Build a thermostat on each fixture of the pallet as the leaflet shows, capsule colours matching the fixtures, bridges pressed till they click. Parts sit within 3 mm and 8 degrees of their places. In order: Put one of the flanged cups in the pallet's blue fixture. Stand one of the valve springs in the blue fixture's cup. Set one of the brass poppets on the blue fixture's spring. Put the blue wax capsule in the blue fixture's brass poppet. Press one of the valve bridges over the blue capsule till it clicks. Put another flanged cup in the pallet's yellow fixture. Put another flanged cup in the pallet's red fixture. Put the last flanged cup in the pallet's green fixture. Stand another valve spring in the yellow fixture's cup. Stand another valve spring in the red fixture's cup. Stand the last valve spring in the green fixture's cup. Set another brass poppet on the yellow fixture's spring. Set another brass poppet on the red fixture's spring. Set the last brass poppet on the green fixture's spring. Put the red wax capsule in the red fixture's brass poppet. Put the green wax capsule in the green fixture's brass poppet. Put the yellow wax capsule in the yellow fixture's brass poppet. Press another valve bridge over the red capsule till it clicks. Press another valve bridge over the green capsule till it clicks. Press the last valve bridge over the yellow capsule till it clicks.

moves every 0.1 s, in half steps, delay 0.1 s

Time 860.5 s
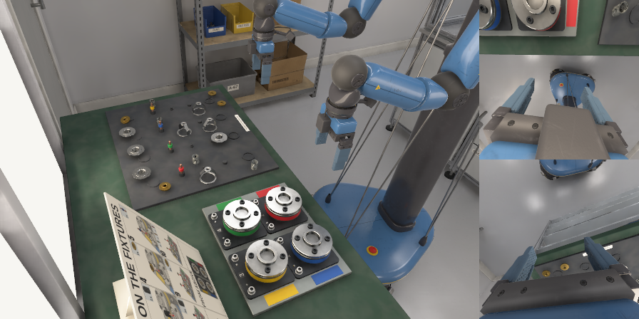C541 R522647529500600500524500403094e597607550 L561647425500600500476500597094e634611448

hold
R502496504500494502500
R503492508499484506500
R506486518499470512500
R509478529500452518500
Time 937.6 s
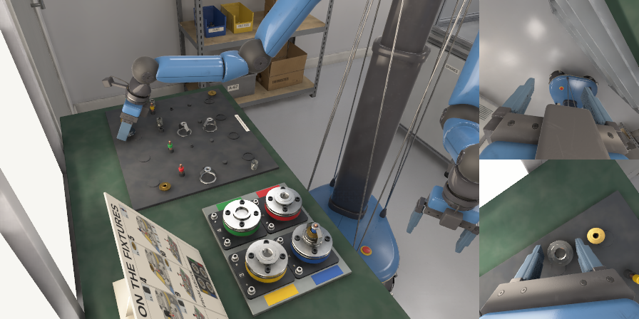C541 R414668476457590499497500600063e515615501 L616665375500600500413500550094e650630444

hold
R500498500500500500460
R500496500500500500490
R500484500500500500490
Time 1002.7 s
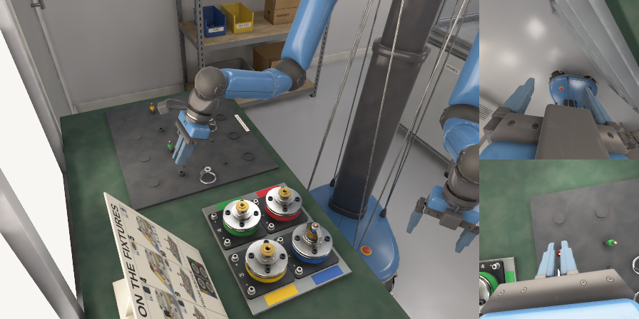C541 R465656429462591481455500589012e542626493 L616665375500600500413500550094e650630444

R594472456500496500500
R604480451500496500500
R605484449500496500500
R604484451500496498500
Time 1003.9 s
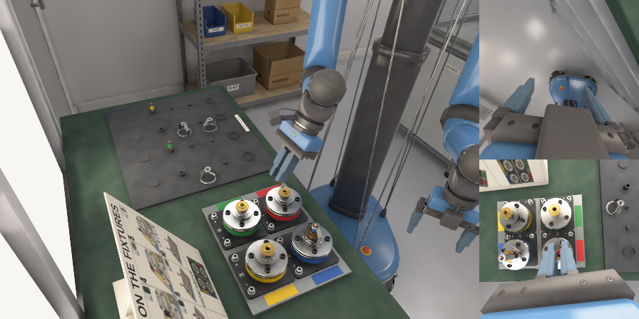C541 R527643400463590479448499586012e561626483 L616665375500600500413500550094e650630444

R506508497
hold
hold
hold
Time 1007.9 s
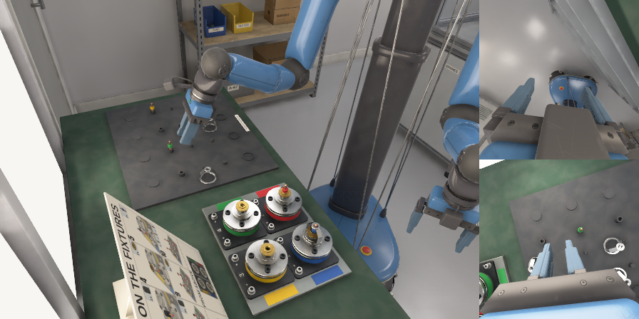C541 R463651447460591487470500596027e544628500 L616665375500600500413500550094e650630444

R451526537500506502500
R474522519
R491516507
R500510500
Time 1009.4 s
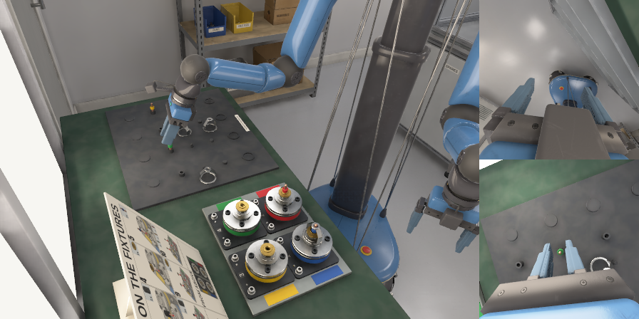C541 R450661456459591489475500597027e541628502 L616665375500600500413500550094e650630444

R500516500500502500473
R500508500
hold
hold
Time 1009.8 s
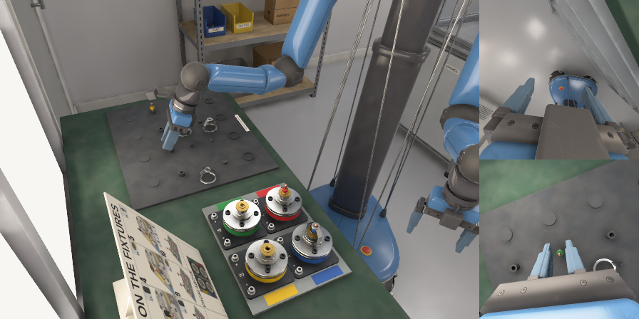C541 R450665456459591490476500597027e541628503 L616665375500600500413500550094e650630444

hold
hold
R500496500
R500484500
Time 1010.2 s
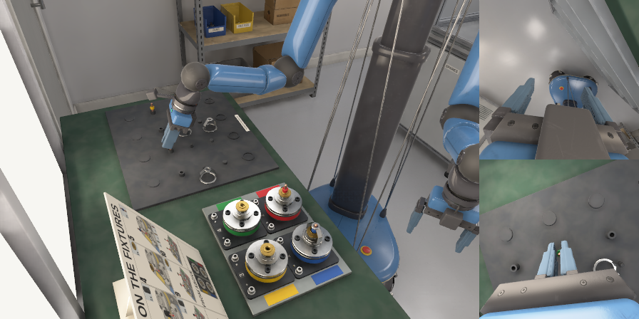C541 R450665456459591490475500597012e542628503 L616665375500600500413500550094e650630444

R502468498
R511452487
R523440472
R543448443
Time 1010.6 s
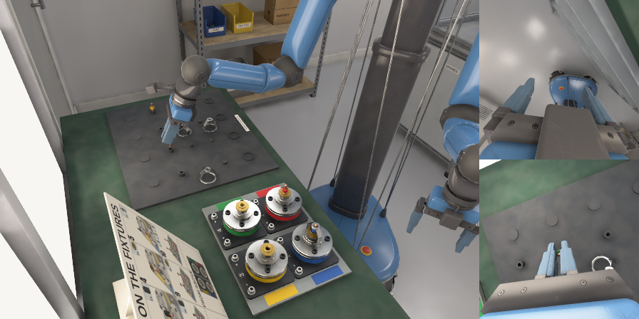C541 R452658454459591489475500597012e541628502 L616665375500600500413500550094e650630444

R562464417
R573476404
R577480402500498500500
R576484400
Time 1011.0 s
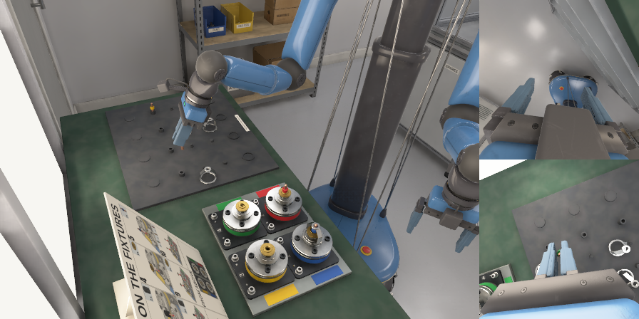C541 R464649438459590490476500597012e542627495 L616665375500600500413500550094e650630444

R576484400
R576484400
R576484400
R576484400
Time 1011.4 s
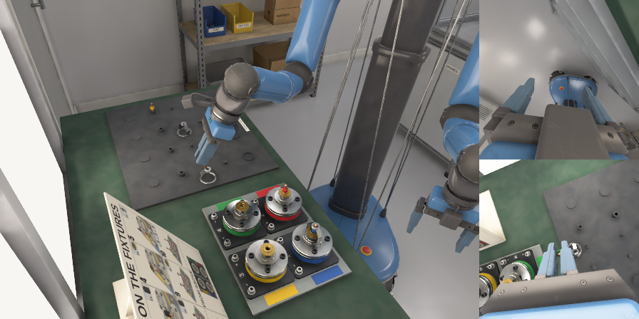C541 R482646416458590490475500597012e545624484 L616665375500600500413500550094e650630444

R575484402
R566488415
R554496432
R534504456
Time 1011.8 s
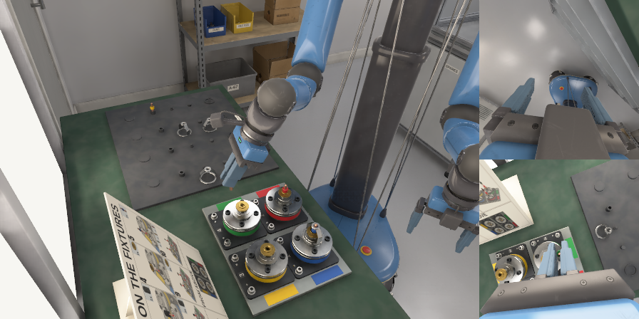C541 R498643394459590490475499597012e549618471 L616665375500600500413500550094e650630444

R518508478
R507506493
R502502498
R500502500
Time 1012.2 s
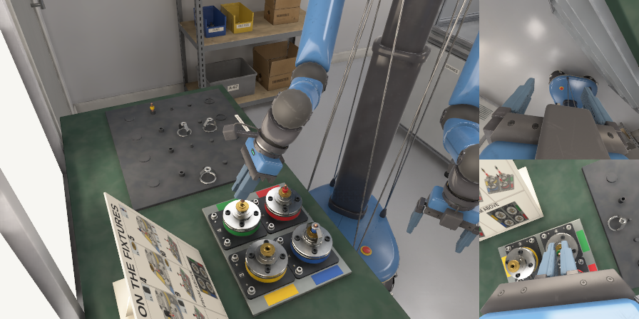C541 R503644388459590489475500597012e550616467 L616665375500600500413500550094e650630444

hold
hold
hold
hold
R500506500
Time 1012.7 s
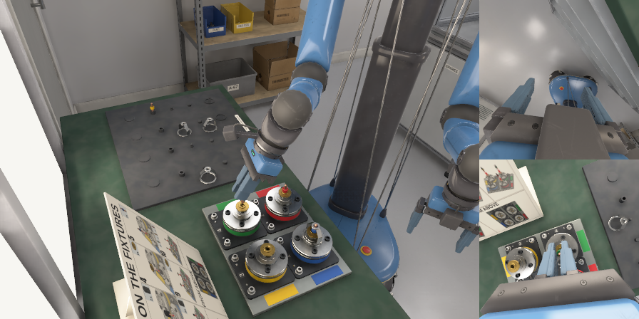C541 R503644388459590489475500597012e550616467 L616665375500600500413500550094e650630444

R498516500
R498522500
R500524500
R500522500
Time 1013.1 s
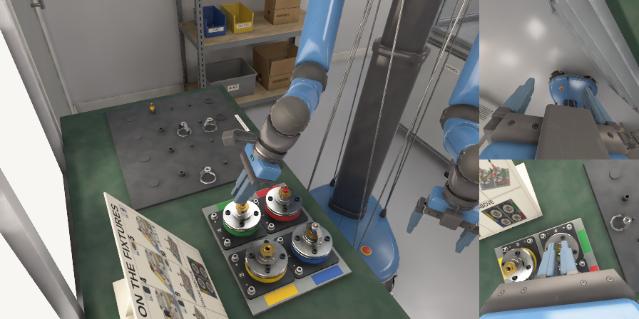C541 R503648388459591489475500597012e550616467 L616665375500600500413500550094e650630444

R500518500
R500510502
hold
hold
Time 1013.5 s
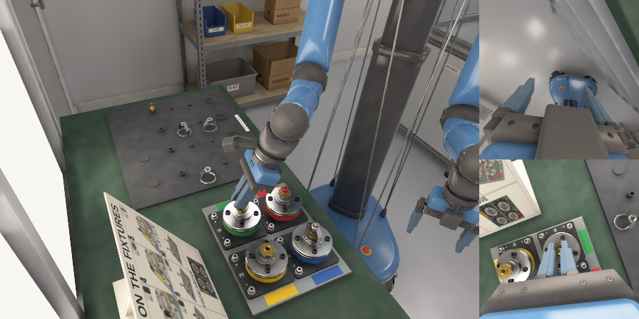C541 R503652388459590489475500597012e551617468 L616665375500600500413500550094e650630444

R500500500500500500512
hold
hold
hold
R500498500
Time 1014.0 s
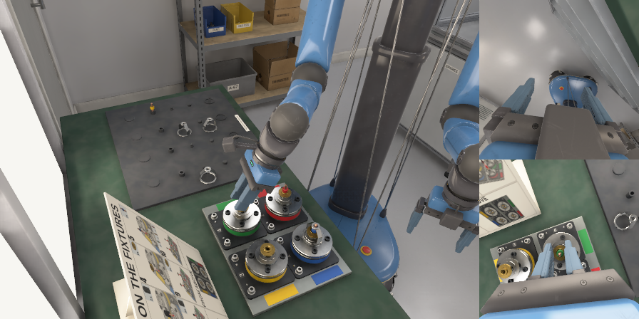C541 R503652388459590489475500597024e551617468 L616665375500600500413500550094e650630444

R500484500
R500468502
R493454513
R485452528500502500503
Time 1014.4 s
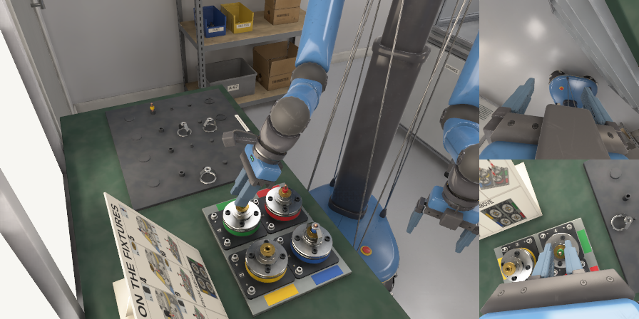C541 R503647388459590489475500597024e551616468 L616665375500600500413500550094e650630444

R467470556500506500500
R450492581502510500500
R438506599502510500500
R432510607500510500500
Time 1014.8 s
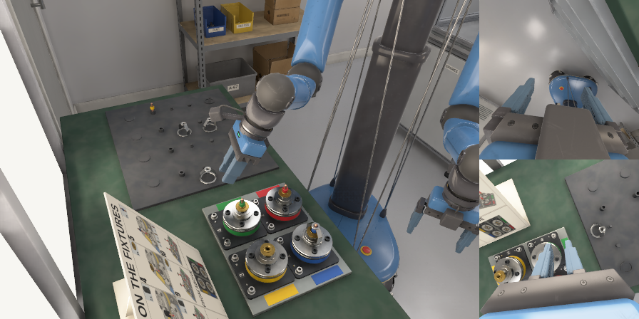C541 R494642402458591491480500598027e548619473 L616666375500600500413500550094e650630444

R433512611500512500500
R433512609500512500500
R433510609500512500500
R435510609502512502500
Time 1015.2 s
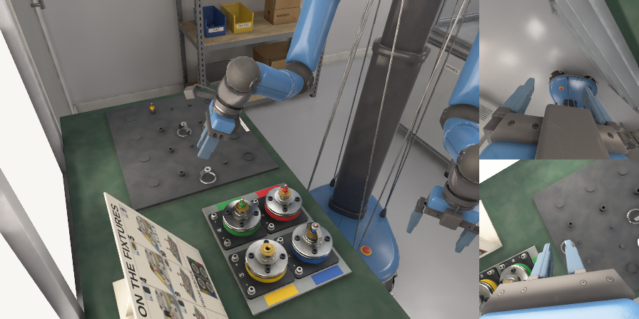C541 R478644427458591494488501599027e546625487 L616665375500600500413500550094e650630444

R435512609502512502500
R433512609500512500500
R431512609500512500500
R433510609502510500500
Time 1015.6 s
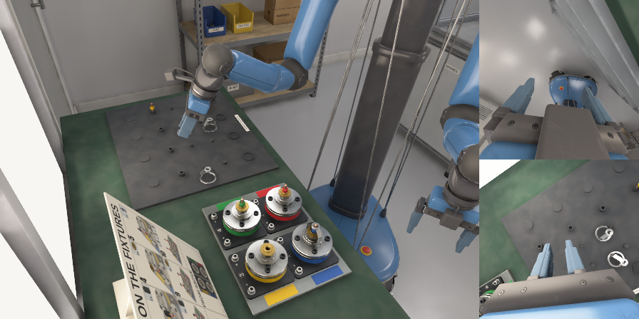C541 R463647451458591498497501600027e544628498 L616665375500600500413500550094e650630444

R433510609502510502500
R433510609500512502500
R435510609500512500500
R433512609502512500500
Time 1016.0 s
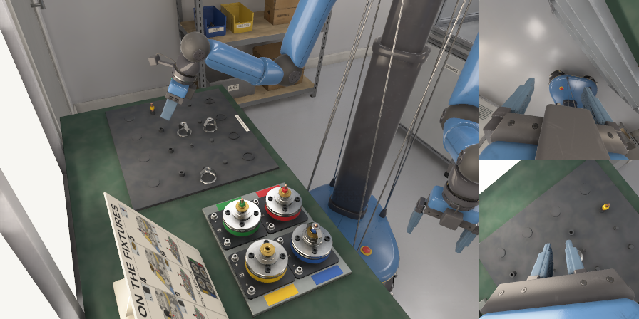C541 R448650476458591502505500600027e540628505 L616665375500600500413500550094e650630444

R432510607500512502500
R434510605500510502500
R445516590500508502500
R459522568502508500500
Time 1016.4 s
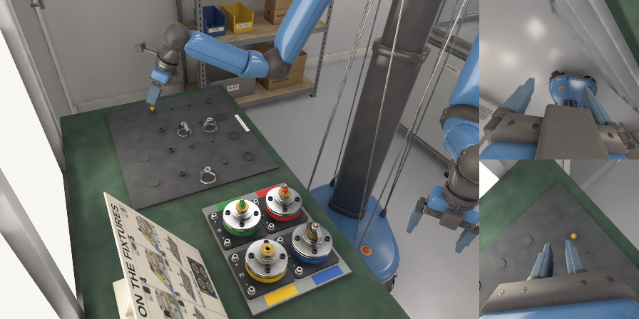C541 R433653500458591505513500599027e533626510 L616665375500600500413500550094e650630444

R476522539
R489518515500502502500
R498512502
R500506500
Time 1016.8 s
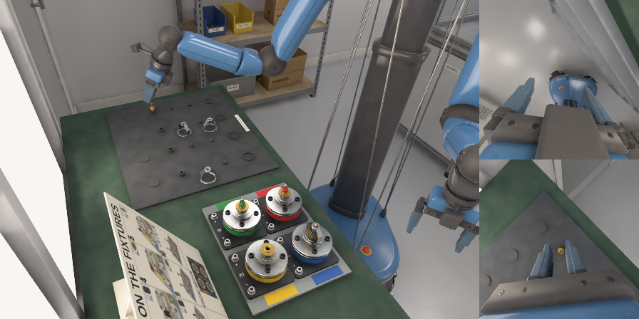C541 R428657507458591507516500599027e529625513 L616665375500600500413500550094e650630444

hold
hold
hold
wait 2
R500504498
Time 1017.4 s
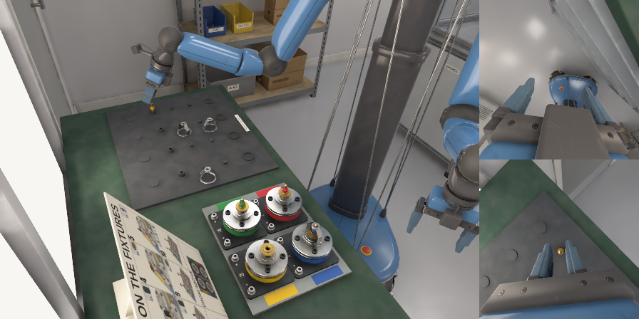C541 R428658507458590507516500599027e530625513 L616665375500600500413500550094e650630444

R500512498
R500524500
R500530500
R500524500
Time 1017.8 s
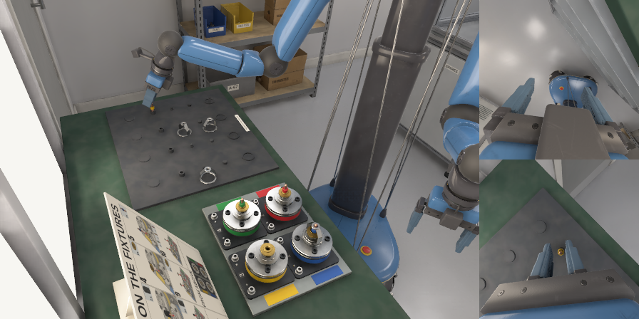C541 R428662507458591507516500599027e530625513 L616665375500600500413500550094e650630444

R500516500500500500473
hold
hold
R502500500
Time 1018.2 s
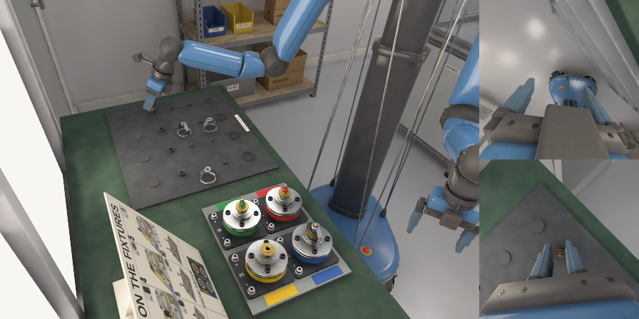C541 R428665507458590507516500599027e531626513 L616665375500600500413500550094e650630444

hold
hold
R500498500
R500484502
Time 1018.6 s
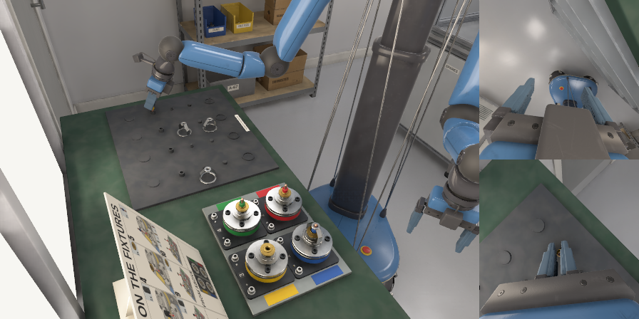C541 R428665507458590507516500599012e531626513 L616665375500600500413500550094e650630444

R500468498
R508452483500498500500
R522444464
R540450434500496500500
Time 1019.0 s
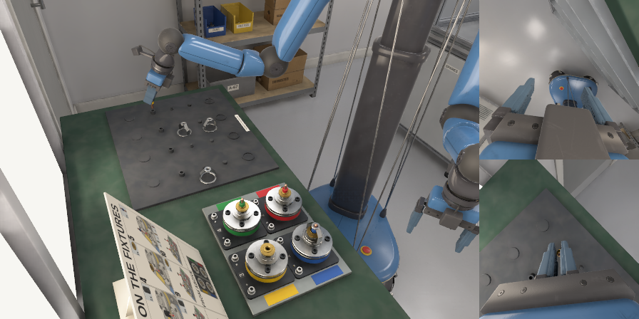C541 R430657504458590506515500599012e531625513 L616665375500600500413500550094e650630444

R555460408500492500500
R562472393500490500500
R563482389500490498500
R565486389500492498500
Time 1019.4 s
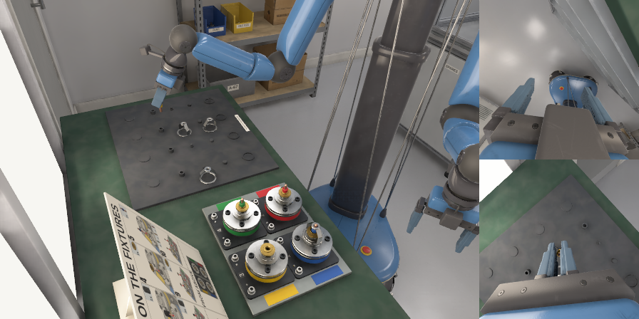C541 R442649484457590504510500600012e536627507 L616665375500600500413500550094e650630444

R565486389500492498500
R565486389500490500500
R563484389500490500500
R563484389500490498500
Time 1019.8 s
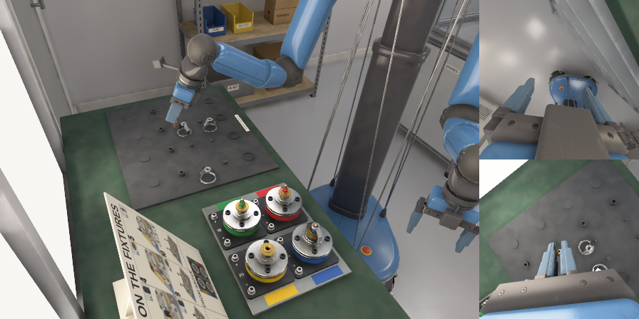C541 R457646459457590502503499600012e540627501 L616665375500600500413500550094e650630444

R565484389498490498500
R563484389498490500500
R563486391500492500500
R563486389500492500500
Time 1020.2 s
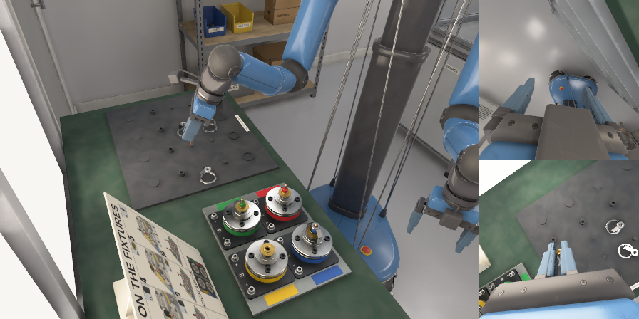C541 R471642434457590498495500600012e542626491 L616665375500600500413500550094e650630444

R565486389500490498500
R565488391500490498500
R563490391498490500500
R563492389498490500500
